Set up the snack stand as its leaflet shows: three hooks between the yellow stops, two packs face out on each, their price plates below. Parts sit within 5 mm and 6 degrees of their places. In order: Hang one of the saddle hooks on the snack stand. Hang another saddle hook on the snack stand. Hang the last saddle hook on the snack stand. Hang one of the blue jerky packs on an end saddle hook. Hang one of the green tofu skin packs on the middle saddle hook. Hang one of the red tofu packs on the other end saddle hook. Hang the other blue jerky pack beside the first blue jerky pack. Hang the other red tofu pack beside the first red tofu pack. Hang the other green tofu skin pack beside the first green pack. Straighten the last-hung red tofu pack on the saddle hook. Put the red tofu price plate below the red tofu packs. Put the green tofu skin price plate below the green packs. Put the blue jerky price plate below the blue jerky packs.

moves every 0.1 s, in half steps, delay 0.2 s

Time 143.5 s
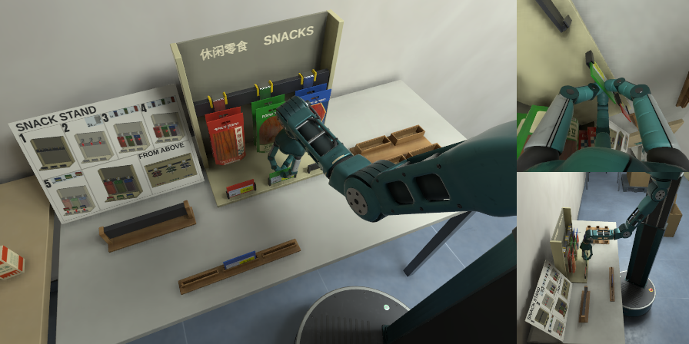C552 R509678389474596487443475422002t500494651i511506652m492504650e547614326

R500500500t500497500i501501499m499501499
R500492500t500490501i504502500m495503501
R499482499t500488501i505503500m495503502
R499472499t500492501i504502501m496502503
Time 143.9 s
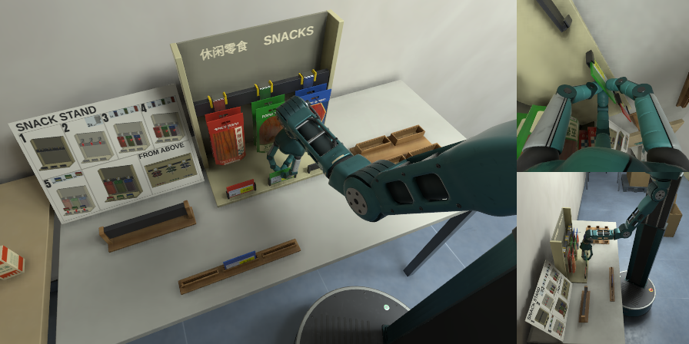C552 R509678390475596487443475422008t500490651i513508652m490506649e547614326

R498468493t500496501m496502502
R489464474t500496500i503502500m494503501
R476464449500500503500
R467474424i502501500
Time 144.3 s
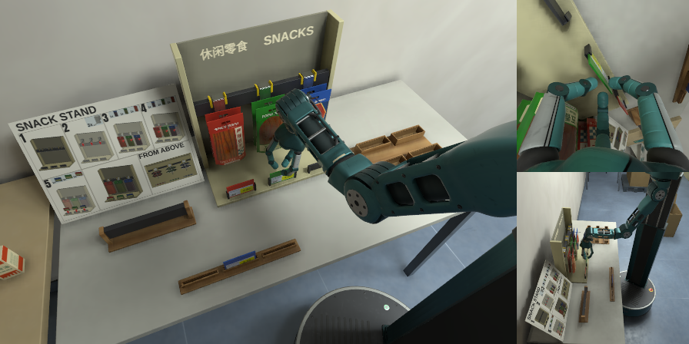C552 R508671387474596488443475422021t500481652i517510652m485509652e547615324

R462486406
R458494397499502501500
R458498397499502504500
R460500399
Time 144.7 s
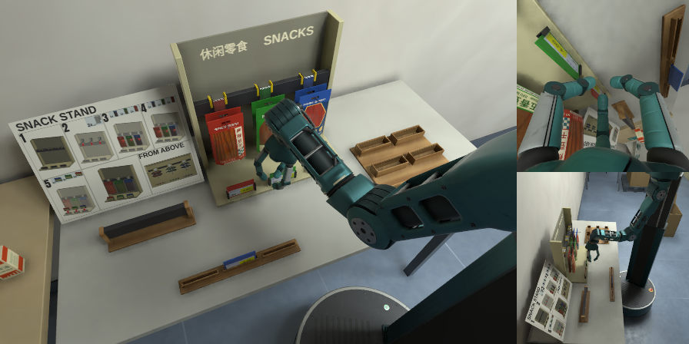C552 R500667368473596489443475422027t500478652i519511652m481511652e548619312

R461500400497500503500
R463504401499502504500
R461508400499502504500
R461510400496500504500
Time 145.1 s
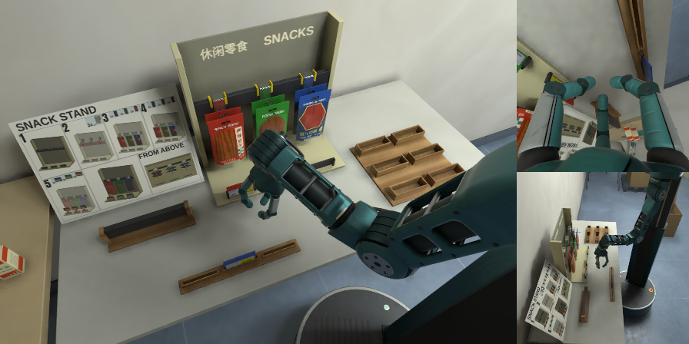C552 R491667347470595489443473422027t500478652i519511652m481511652e551622302

R462512406
R468512425497500503500
R479512449
R490508475
